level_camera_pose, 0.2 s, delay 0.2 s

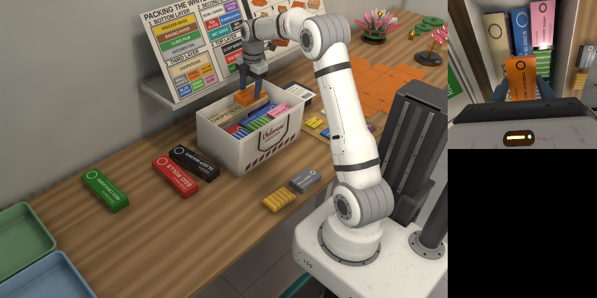R 93 753 1189, -1 100 -2, 68 0 -74, 59. Base. Camera 986, 0 65 76, 100 0 0
R523688547499600498568500426059 B500500500

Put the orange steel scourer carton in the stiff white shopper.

R523697547499600499568500426049
